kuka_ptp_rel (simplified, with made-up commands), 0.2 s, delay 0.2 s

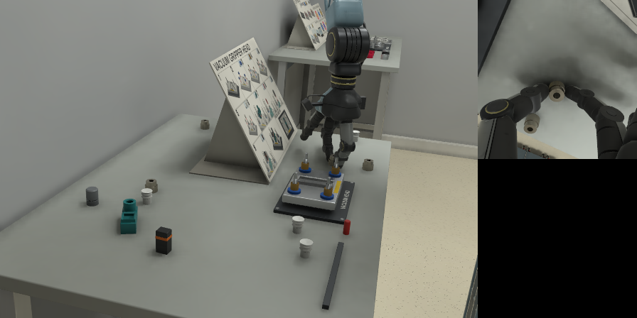R joints 39 87 10 124 18 -33 -5, 338 -130 24, 0 0 -100, 65 -76 0, 23, tips 0 -25 176, 30 125 157, 0 21 178, -30 124 157. Torso joints 910. Base. Camera 49 1141 488, 37 -86 -35, -91 -41 5

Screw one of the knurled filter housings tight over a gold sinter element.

PTP_REL {A1 -0.02, A2 -0.07, A3 0.03, A4 0.16, A5 0.01, A6 -0.09, A7 0.03}
GRIP(4.8)
SET_thumb({thumb_x 0.0, thumb_y 3.3, thumb_z -1.8})
SET_index({index_x 0.0, index_y -6.5, index_z 4.9})
SET_middle({middle_x 0.0, middle_y -4.6, middle_z -2.3})
SET_ring({ring_x 0.0, ring_y -6.5, ring_z 4.9})
